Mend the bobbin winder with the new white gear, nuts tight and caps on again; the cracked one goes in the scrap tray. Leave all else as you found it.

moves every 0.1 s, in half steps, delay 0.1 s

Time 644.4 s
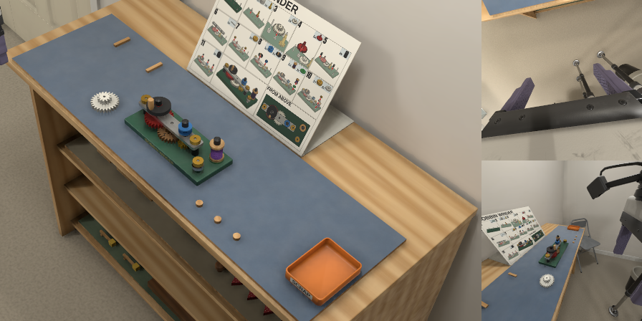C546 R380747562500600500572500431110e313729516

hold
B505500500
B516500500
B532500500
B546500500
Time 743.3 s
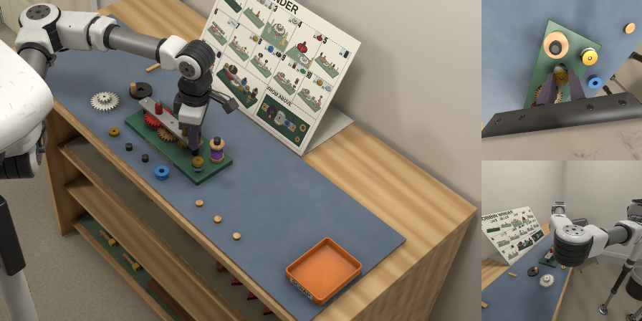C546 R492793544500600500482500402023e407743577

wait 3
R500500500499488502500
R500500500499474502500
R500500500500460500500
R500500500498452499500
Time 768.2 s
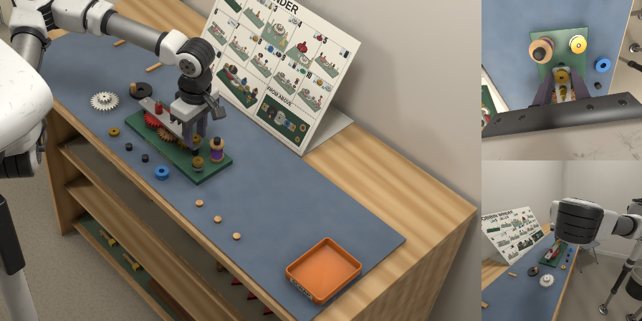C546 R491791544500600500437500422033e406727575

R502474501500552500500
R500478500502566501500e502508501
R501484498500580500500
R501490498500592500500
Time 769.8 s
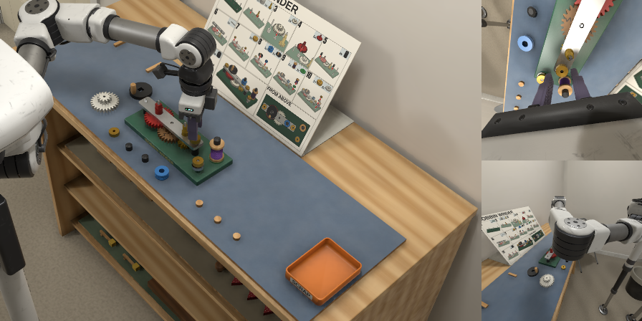C546 R491785544500600500529500596033e408739576

R502500501500614500500e496478499
R499500502500614500500
R500500500500612500500
R500500500500612500500
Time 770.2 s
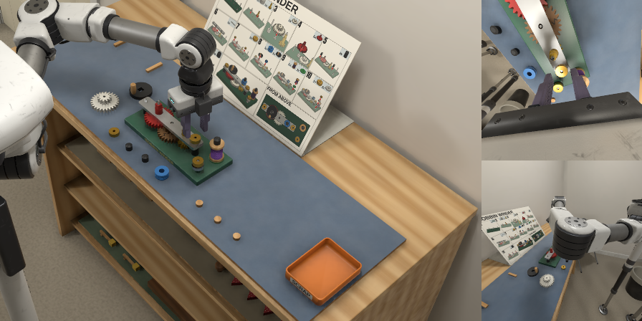C546 R492785544500600500590500543033e408738576

R500500500500612500500
R500500500500612500500e498484499
R501500498500612500500
R498498499500612500500
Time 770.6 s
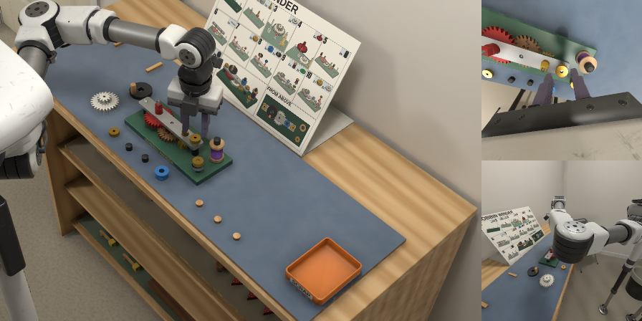C546 R492785544500600500593499463033e408739576

R500500500500610500500
R500502500502606501500
R500502500500596500500
R500500500500584500500
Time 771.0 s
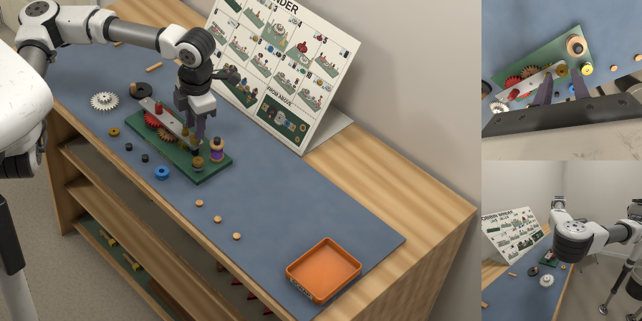C546 R492785544500600500538500407033e408740576

R500500500500568500500
R500502500500554500500
R500510500500532500500
R500518500
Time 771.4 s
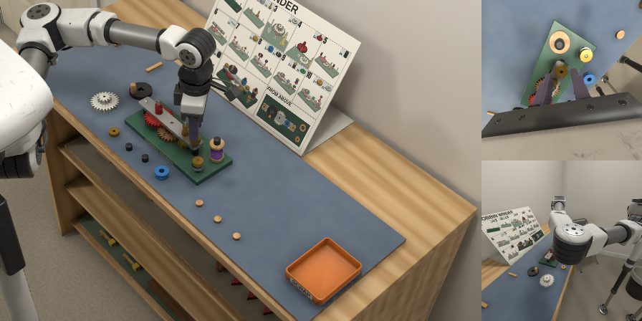C546 R492785544500600500486500401033e409742577

R500522500
R499522502
R498518499
R498514499500500500467
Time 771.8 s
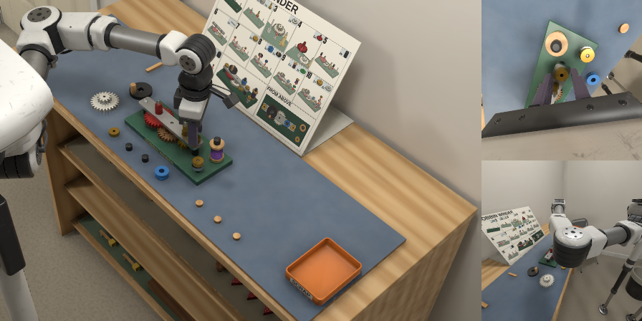C546 R492790544500600500481500402033e408745577

R500508500
hold
hold
hold
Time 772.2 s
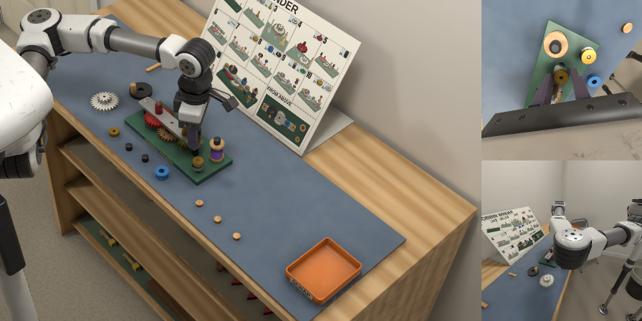C546 R491791544500600500481500402029e408746577

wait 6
R500502497
hold
hold
R500502497500486500500
R500502497500472500500
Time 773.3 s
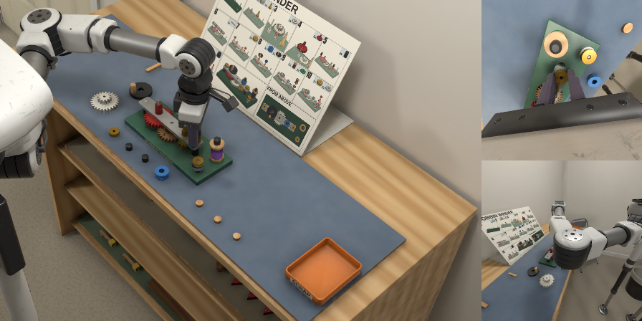C546 R491791544500600500481500402023e408745577

R500502497500462500500
R500502497500454500500
R500502497500444500500
R500502500500436500500
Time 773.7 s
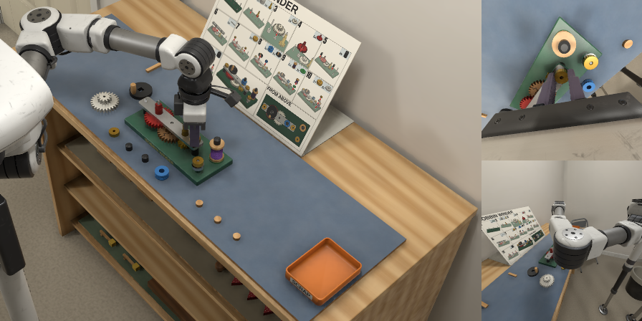C546 R491791544500600500507500400023e408745577

R500502500500426500500
R500500500500418500500
R500500500500414500500
R500500500500412500500e500498500
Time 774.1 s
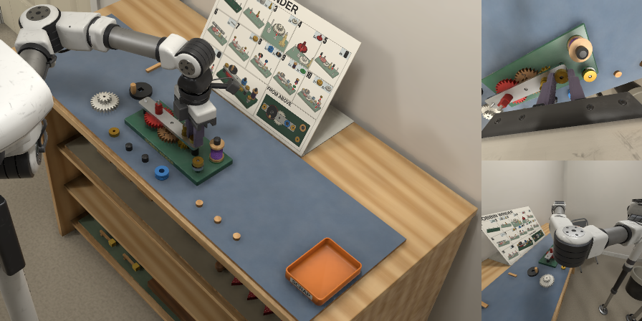C546 R491791544500600500557500418023e407743577

R500500500500410500500
R500500503500408500500
R499500502500408500500
R499500502500408500500
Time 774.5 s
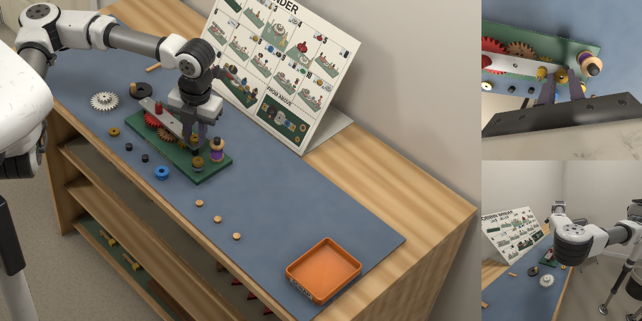C546 R492791544500600500595500470023e407742576

R499498502500408500500
R499498502500410500500
R499498502500410500500e500496500
R499498502500408500500
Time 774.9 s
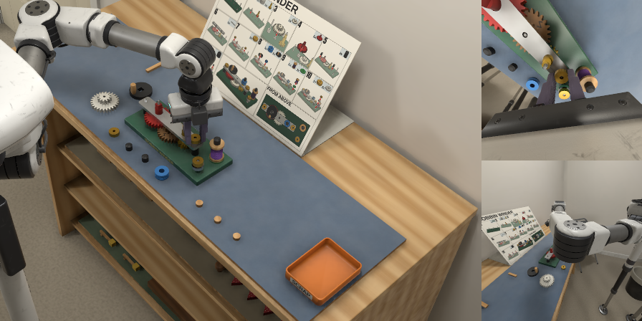C546 R492791544500600500593500535023e407739576

R499498502500408500500
R499498502500408500500
R499498502500410500500
R499498502500410500500
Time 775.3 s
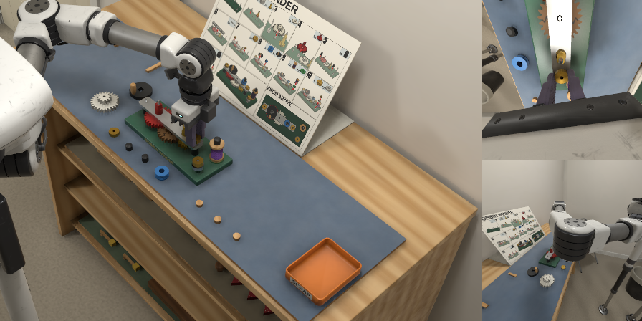C546 R492791544500600500551500586023e407738576

R497498500500408500500
R497498500500408500500
R497498500499408502500
R496498499499410502500
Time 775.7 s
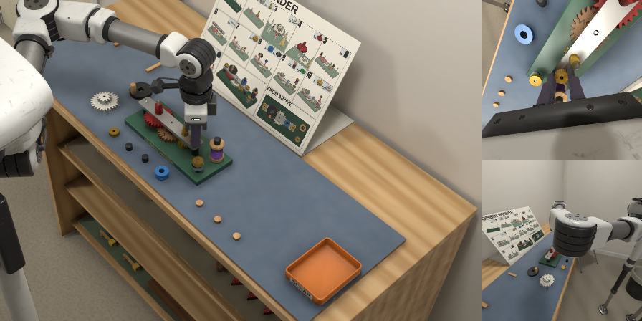C546 R492791544500600500486500599023e407735576

R496498499500410500500
R496498499500408500500
R497498497499408502500e498490499
R497498497499410502500
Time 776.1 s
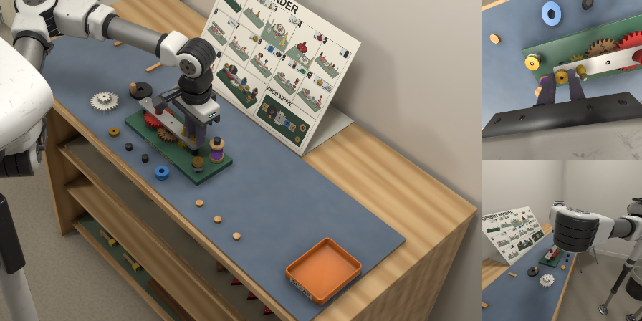C546 R492791544500600500428500569023e407731576

R497498497500410500500
R498496496500410500500
R498496496500410500500
R498496496498412499500
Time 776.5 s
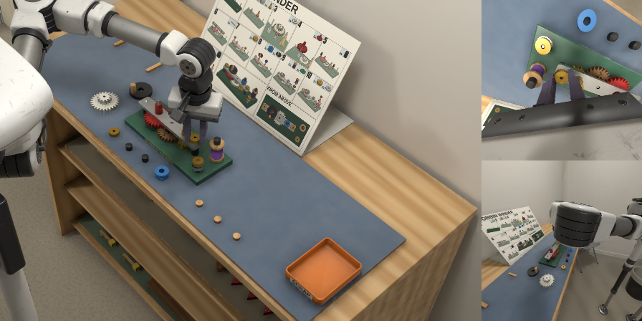C546 R492791544500600501400500509023e407728575

R498496496498420499500e498490496
R498496496499428502500
R500496497499436502500
R500496497500444500500
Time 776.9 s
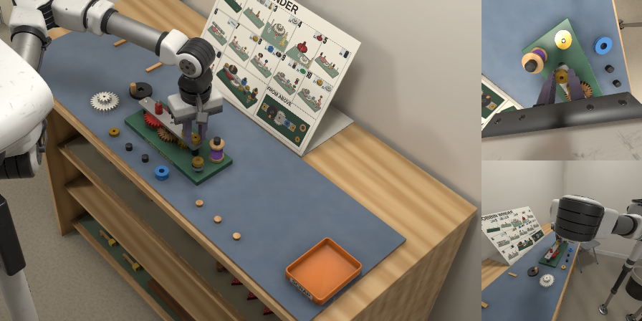C546 R492791544500600500412500452023e407725574

R500496497498452499500
R500496497498462499500
R500496497500478500500
hold
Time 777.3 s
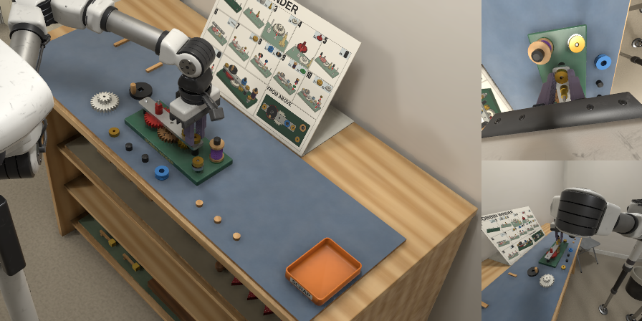C546 R491791544500600500435500424023e406723574

hold
R500496497498502499514
R500496497500502500510
hold
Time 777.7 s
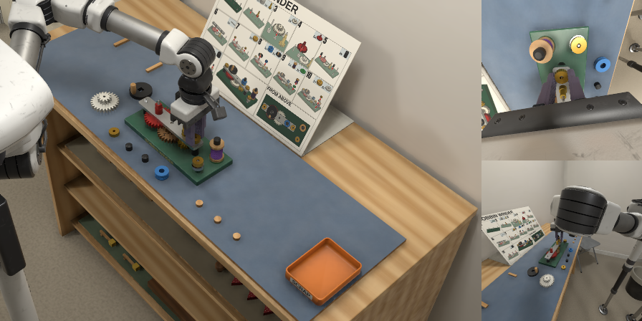C546 R491791544500600500438500421023e406722574

hold
hold
hold
R500500500500504500500
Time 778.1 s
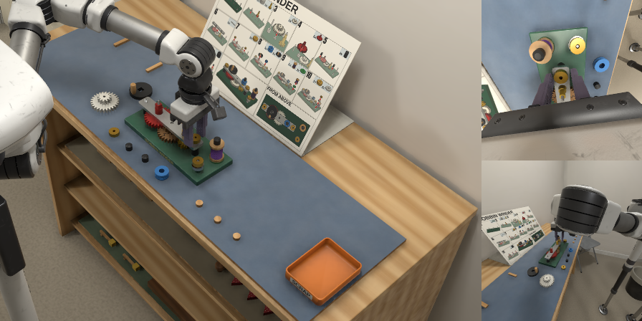C546 R491791544500600500438500422033e407722574

R500492500500518500500
R500484500500534500500
R500480500500552500500
R498480499500566500500e496514505
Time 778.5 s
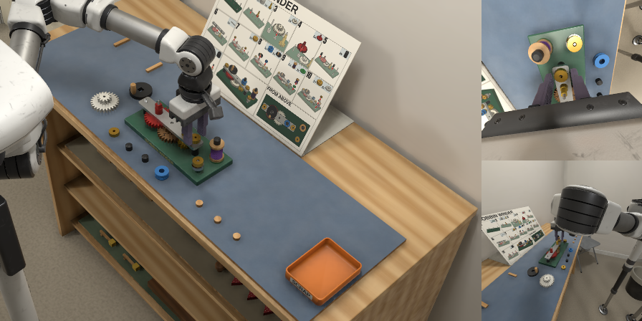C546 R491789544500600500428500430033e407722574

R500484500500580500500
R500492500499592502500
R502496501499602502500
R502500501500608500500
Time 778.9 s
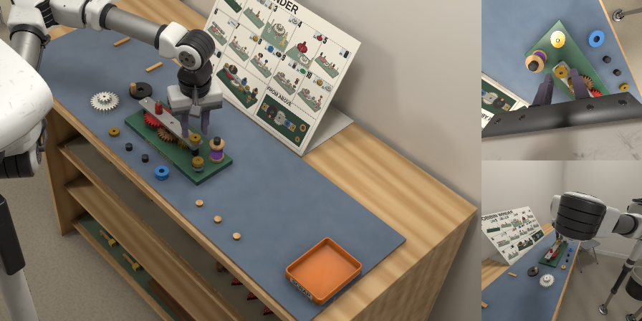C546 R491786544500600500402500481033e406725574

R499500502500612500500
R500500500500614500500e501530506
R500500500500612500500
R502502501500612500500
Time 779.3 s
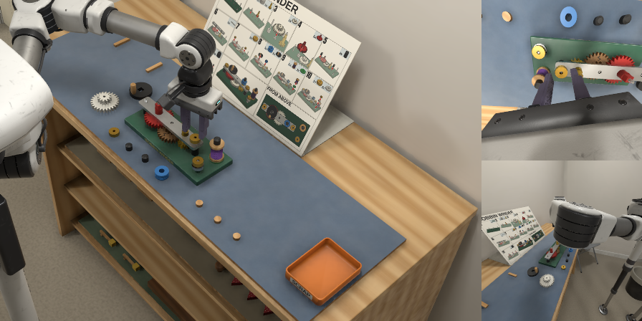C546 R491785544500600500419500558033e407730575

R502500501500612500500
R501500498500612500500
R500500500500614500500
R500500500500614500500e503524503
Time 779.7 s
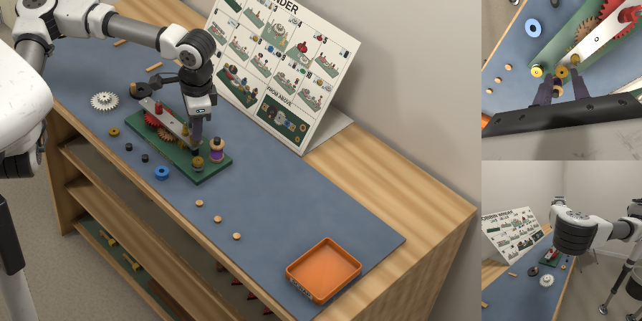C546 R491786544500600500487500599033e407734576

R500500500500612500500
R501500498500612500500
R501500498500612500500
R500500500500612500500
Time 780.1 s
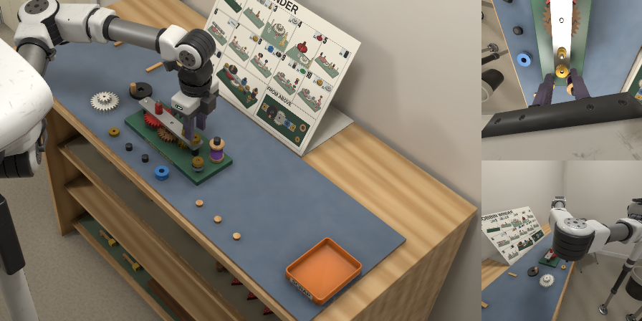C546 R492786544500600500565500576033e408739576

R499500502500614500500e501496498
R500500500500614500500e498484499
R500500500500612500500
R500500500500612500500
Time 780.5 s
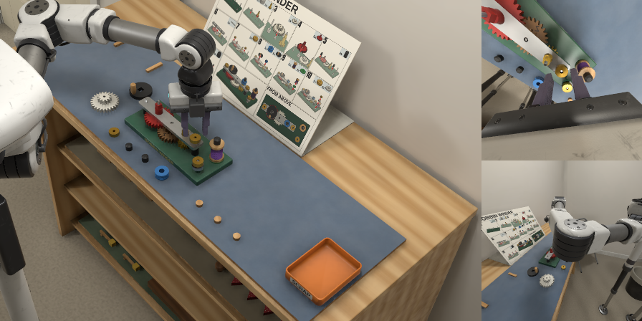C546 R492786544500600500600500503033e408738576

R500500500500612500500
R500500500502612501500
R500500500502610501500
R500500500500606500500e496480499
